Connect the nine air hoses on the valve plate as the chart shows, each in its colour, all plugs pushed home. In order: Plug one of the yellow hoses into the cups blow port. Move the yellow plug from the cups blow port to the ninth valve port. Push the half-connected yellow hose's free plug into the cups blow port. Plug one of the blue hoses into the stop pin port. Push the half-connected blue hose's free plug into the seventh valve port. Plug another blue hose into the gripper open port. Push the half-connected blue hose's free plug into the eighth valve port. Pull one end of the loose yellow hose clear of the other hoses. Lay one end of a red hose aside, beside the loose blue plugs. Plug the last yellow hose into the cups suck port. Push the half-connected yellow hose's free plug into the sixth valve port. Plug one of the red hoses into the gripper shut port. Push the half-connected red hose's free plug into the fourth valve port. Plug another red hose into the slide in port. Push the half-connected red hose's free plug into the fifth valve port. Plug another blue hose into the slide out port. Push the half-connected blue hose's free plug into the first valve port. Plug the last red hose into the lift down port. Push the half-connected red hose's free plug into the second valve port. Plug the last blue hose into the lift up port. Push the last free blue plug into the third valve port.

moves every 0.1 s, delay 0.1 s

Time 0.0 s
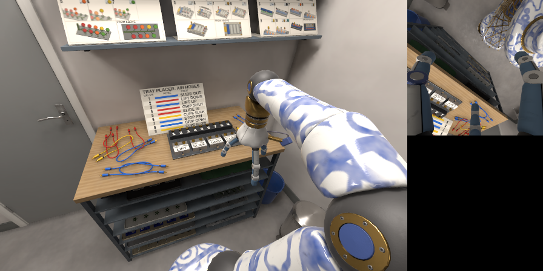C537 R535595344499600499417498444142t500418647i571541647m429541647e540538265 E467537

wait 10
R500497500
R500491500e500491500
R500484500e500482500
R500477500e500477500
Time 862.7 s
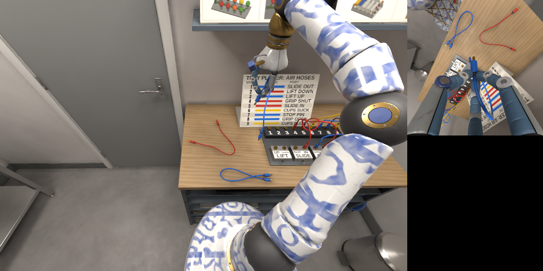C550 R550583375500600500480500598006t500486649i508506647m492506647e573548302 E500550

R506501505499476497500e496500503
R506501504499475497500e496501504
R506501504499475497500e495500503
R507501504498475497500e494499503
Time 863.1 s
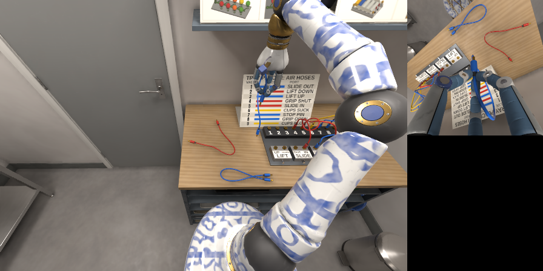C550 R553584376504600499447503585006t500486649i508506647m492506647e572548303 E500550

R507500505498475498500e494499504
R507500506497475498500e494500506
R507501506497476498500e493500506
R506501506497476498500e495502506
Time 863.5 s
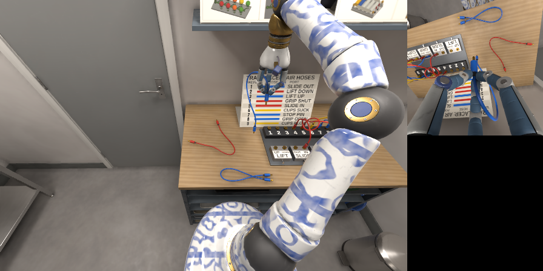C550 R556584378507600497421508560006t500486649i508506647m492506647e569548306 E500550

R506500505497476498500e495502506
R505500503497480498500e495499503
R503499502498486499500e496498501
R501499501499492499500
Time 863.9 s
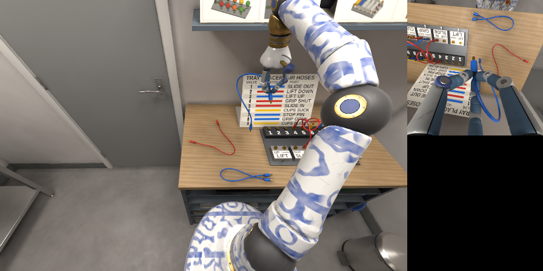C550 R559585379511599495407512534006t500486649i508506647m492506647e567549307 E500550

R501500500
hold
hold
hold
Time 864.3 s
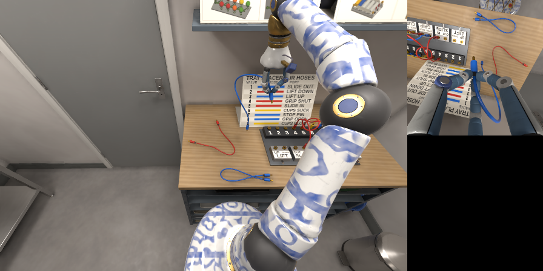C550 R559585379512599495406513532006t500486649i508506647m492506647e567549308 E500550

hold
hold
hold
hold
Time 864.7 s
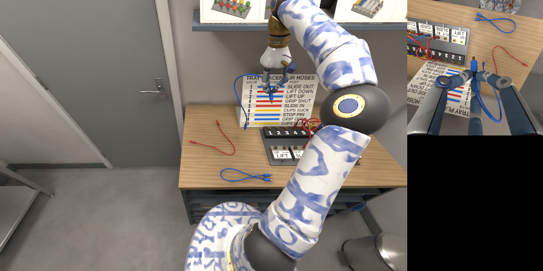C550 R559585379512599495406513532006t500486649i508506647m492506647e567549307 E500550

hold
hold
hold
hold
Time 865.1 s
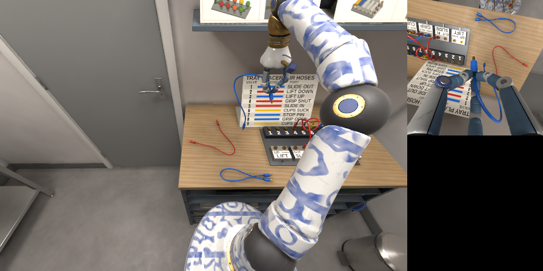C550 R559585379512599495406513532006t500486649i508506647m492506647e567549307 E500550

hold
hold
hold
hold
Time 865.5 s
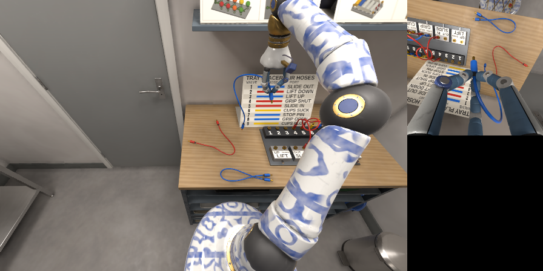C550 R559585379512599495406513532006t500486649i508506647m492506647e567549307 E500550

hold
hold
hold
hold
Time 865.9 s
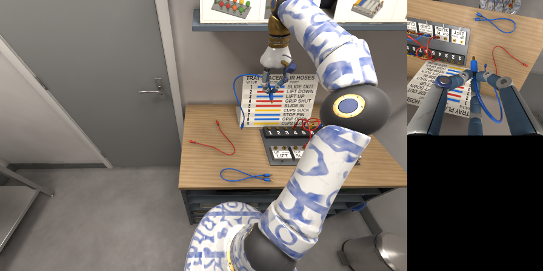C550 R559585379512599495406513532006t500486649i508506647m492506647e567549307 E500550

hold
hold
hold
hold
